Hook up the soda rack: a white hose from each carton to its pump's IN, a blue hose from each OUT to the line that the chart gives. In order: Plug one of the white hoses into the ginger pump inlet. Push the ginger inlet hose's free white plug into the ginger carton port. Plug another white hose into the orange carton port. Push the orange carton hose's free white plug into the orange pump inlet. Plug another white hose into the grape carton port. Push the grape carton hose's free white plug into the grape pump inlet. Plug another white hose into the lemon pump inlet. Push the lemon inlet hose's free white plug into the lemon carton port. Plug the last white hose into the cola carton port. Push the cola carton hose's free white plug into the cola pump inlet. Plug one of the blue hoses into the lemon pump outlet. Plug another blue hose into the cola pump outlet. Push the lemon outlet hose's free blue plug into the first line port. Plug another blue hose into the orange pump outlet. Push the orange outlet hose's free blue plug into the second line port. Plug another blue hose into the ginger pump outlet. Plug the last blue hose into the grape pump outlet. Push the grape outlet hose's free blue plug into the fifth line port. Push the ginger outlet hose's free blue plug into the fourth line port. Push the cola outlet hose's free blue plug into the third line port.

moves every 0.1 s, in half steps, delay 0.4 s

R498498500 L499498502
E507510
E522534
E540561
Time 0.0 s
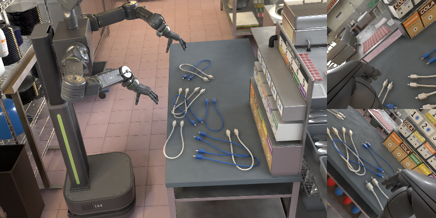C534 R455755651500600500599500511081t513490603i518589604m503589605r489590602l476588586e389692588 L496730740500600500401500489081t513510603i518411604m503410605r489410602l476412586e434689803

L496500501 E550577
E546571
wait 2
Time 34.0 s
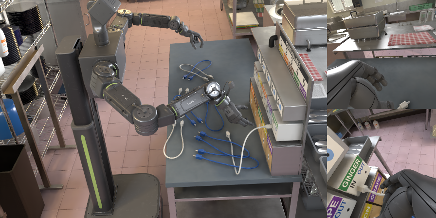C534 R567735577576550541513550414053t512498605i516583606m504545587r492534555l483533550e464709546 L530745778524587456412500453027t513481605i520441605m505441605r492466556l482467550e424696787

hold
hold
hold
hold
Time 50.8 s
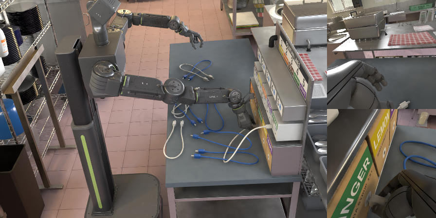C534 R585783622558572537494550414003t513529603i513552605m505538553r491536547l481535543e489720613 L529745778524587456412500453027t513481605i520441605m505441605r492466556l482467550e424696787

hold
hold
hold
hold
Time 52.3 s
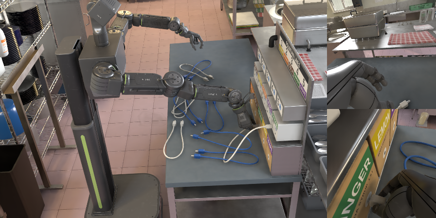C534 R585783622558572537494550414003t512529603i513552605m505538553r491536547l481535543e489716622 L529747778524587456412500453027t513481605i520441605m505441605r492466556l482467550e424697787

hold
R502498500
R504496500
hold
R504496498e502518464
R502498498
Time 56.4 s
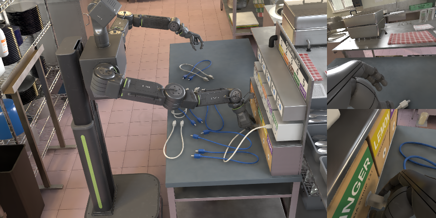C534 R584782622558572537494550414016t513519604i513559605m506537561r492534552l482533547e489723606 L530748778524587456412500453027t513481605i520441605m505441605r492466556l482467550e424698787

R410412504489476493500i500501500e476466396
R408414505487474493500e483432403
R407420495487472493500e483410405
R403434477485472496500e473414406
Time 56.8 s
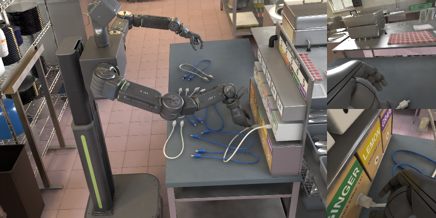C534 R576773621557573538499547412016t513519605i513559605m506537562r492534555l482533549e487724589 L530747778524586456412500453027t513481605i520441605m505441605r492466556l482467550e424698787

R406446454483470496500e459418404
R412456434483468496500e444428402
R418466419481464494500
R421472408481464494500
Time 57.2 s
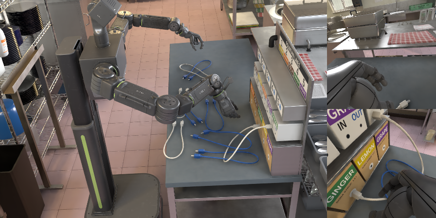C534 R562759621556572541513540409017t512518605i513560605m506537562r492534555l482533550e483717572 L530748778524586456412500453027t513481605i520441605m505441605r492466556l482467550e424698787

R421472404479462492500
R419472405479462492500
R419470407479462490500
R417472407481462490500
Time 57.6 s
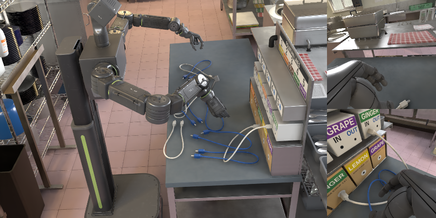C534 R548752612551575543531531410017t512518605i513560605m506537562r492534555l482533550e475705556 L529748778524586456412500453027t513481605i520441605m505441605r492466556l482467550e424698787

R419474405481462490500
R419476405479462490500
R425478410481464492500
R430480419481466492500
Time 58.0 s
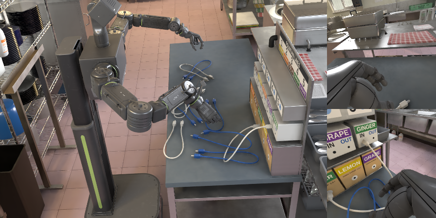C534 R536748597546577544550519415017t512518605i513560605m506537562r492534555l482533550e459702541 L529747778524586456412500453027t513481605i520441605m505441605r492466556l482467550e424698787

R442482432485472494500
R453486445487478493500
R468490463492486497500
R481494478496492498500
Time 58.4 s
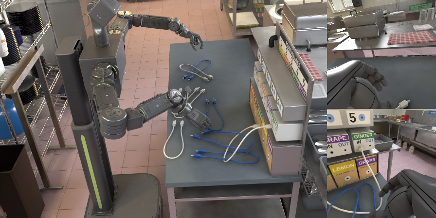C534 R523745582541580544567507426017t512518605i513560605m506537562r492534555l482533550e436699531 L529747778524586456412500453027t513481605i520441605m505441605r492466556l482467550e424698787

hold
hold
hold
hold
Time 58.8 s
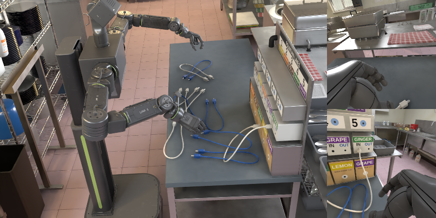C534 R516743574538582543575500434017t512518605i513560605m506537562r492534555l482533550e420698529 L529747778524587456412500453027t513481605i520441605m505441605r492466556l482467550e424698787

Lt500501500i500499500
Lt499507501i498491501m500506497
Lt500518501i497481501m499516482
Lt500525499i496475499m500521467
Lt500523498i495480497m501514465
Li495489497m501504480
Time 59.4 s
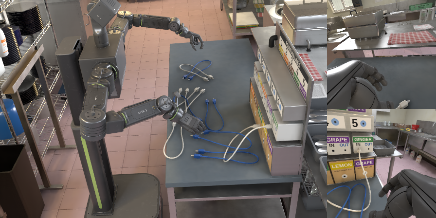C534 R516743573538582544576500435017t512518605i513560605m506537562r492534555l482533550e418698528 L529747778524587456412500453030t513482605i520438606m505443604r492466556l482467550e424698787

Lm500501493
Lm500501496
hold
L500504498t500498501i500503501m500500497
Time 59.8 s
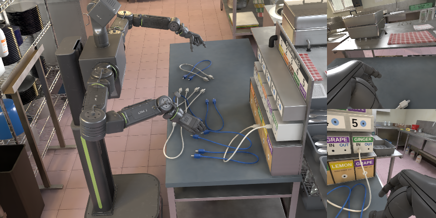C534 R516743573538582544576500435017t512518605i513560605m506537562r492534555l482533550e418698528 L530747778524587456412500453057t512508604i515413605m505463569r492466556l482467550e424698787

L504516498500498500500i500503501
L510534497498496498500t500492501i500504501
L516554496496494498500t500495501i500506501
L520568498496492496500t500494500i500506500
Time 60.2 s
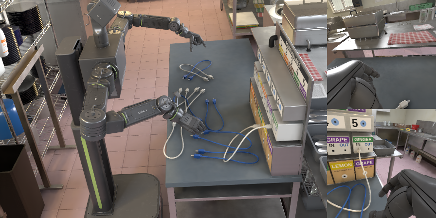C534 R516743573538582544576500435017t512518605i513560605m506537562r492534555l482533550e418698528 L529747778524587456412500453061t512511603i513411604m505464563r492466556l482467550e424698787

L524576497496492496500t500495500i500506500
L526578497496490496500t500491500i500509500
L526578495496490496500i500506500
L524576495498490496500t500492500i500509500e549516488
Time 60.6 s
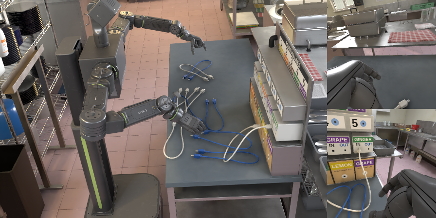C534 R516743573538582544576500435017t512518605i513560605m506537562r492534555l482533550e418698528 L531753777525586455413500451051t512504605i513418605m505463562r492466556l482467550e426699787

Re500502500 L523576493498492496500t500490500i500505500
L521572494498492496500t500490500i500509500e549520486
L519568494496492496500t500491500i500505500
L516554496t500492500i500505500
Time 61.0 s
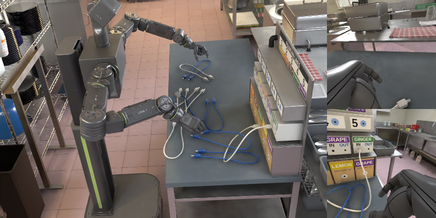C534 R516743573538582544576500435017t512518605i513560605m506537562r492534555l482533550e418698528 L536767777529584454416500446036t512494605i513428605m505463562r492466556l482467550e435702786

L510540497498494498500t501498500i500505500
L506528499t501497500i500505500
Lt500500499i500501500
Lt501489498i501510498m500500499r500500499l500500499
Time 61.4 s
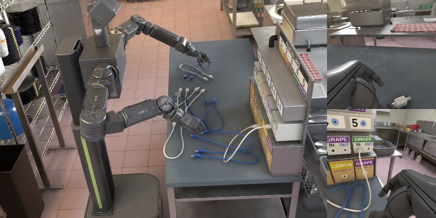C534 R516743573538582544576500435017t512518605i513560605m506537562r492534555l482533550e418698528 L540777776532583454418500443022t512484605i513435605m505463562r492466556l482467550e440705784

Lt500499500i500502500m500500501r499500500l501500500
Lt501492498i501509498m500500499r500500499l500500499
Lt499504501i499497501m500500501r500500501l501500500
hold
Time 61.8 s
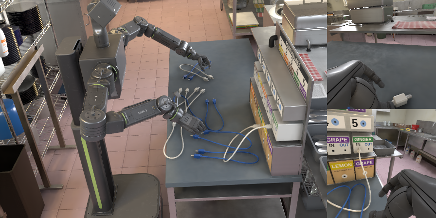C534 R516743573538582544576500435017t512518605i513560605m506537562r492534555l482533550e418698528 L541782776533582454419500441017t513481604i513439605m505463562r492466556l482467550e443707783

hold
hold
L500498502
hold
hold
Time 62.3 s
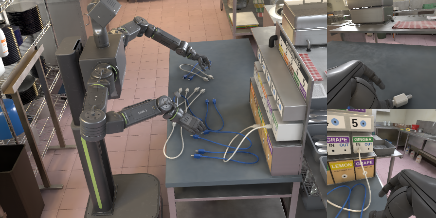C534 R516743573538582544576500435017t512518605i513560605m506537562r492534555l482533550e418698528 L541782776533582454419500441014t513479604i513442605m505464563r492466556l483467550e444708783

hold
hold
L499502494
L503508490
L508516481500502500500
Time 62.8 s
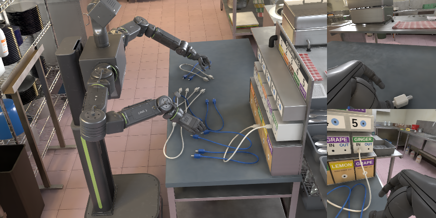C534 R516743573538582544576500435017t512518605i513560605m506537562r492534555l482533550e418698528 L541782776533582454419500441015t513480605i513442606m505464563r492466556l483467550e444707783

L512524479498504500500
L513530476
L516532478500504498500
L514530480
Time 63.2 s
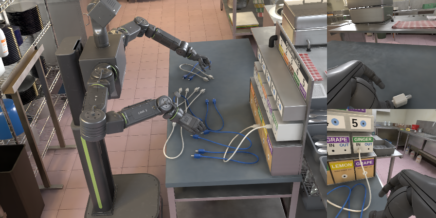C534 R516743573538582544576500435017t512518605i513560605m506537562r492534555l482533550e418698528 L542783775533582454419500441015t513480605i513442606m505464563r492466556l483467550e444708782

L510528485
L505524489500500500500
L501518494
hold
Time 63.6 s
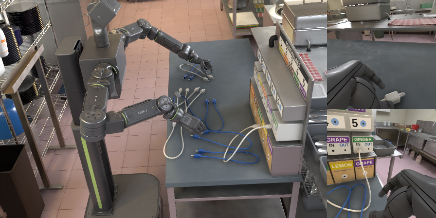C534 R516743573538582544576500435017t512518605i513560605m506537562r492534555l482533550e418698528 L544788772532582453418500443015t513480605i513442606m505464563r492466556l483467550e448711781

L500504498
hold
hold
hold
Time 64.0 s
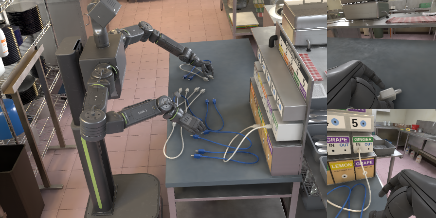C534 R516743573538582544576500435017t512518605i513560605m506537562r492534555l482533550e418698528 L545792770532582452418500443015t513480605i513442606m505464563r492466556l483467550e450714779

Lt500494500i500506500
hold
Lt500494500i500506500
Lt500495500i501506500
Lt500499500i500503500
Lt502484494i503517493m500500498r500500498l500500499
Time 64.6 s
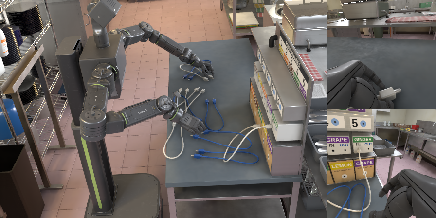C534 R516743573538582544576500435017t512518605i513560605m506537562r492534555l482533550e418698528 L546792770532582453418500443011t513477605i513444606m505464563r492466556l483467550e450715779

Lt504469485i506530483m500500497l500500498
Lt506460475i509537474r500500497
Lt506461476i508536475m500500497l500500498
Lt506461476i509537475r500500498l501500498
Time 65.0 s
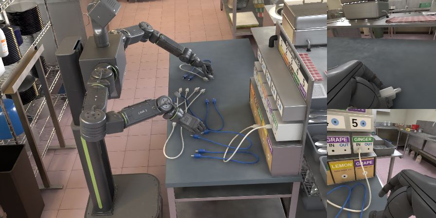C534 R516743573538582544576500435017t512518605i513560605m506537562r492534555l482533550e418698528 L546792770532582453418500443006t513474605i513448606m505464563r492466556l483467550e450715779

Li509538474m500500497r500500498
Lt505463477r500500498l500500498
hold
Lm500500497r500500498l500500498
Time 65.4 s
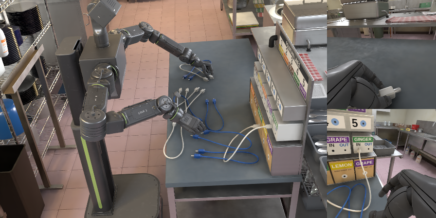C534 R516743573538582544576500435017t512518605i513560605m506537562r492534555l482533550e418698528 L546792770532582453418500443003t513471604i513449605m505463559r492467553l482467547e450715779

hold
L498494498
L498484498t506464478i509539473m500499498r500499498l500499499
L502468496498498500500
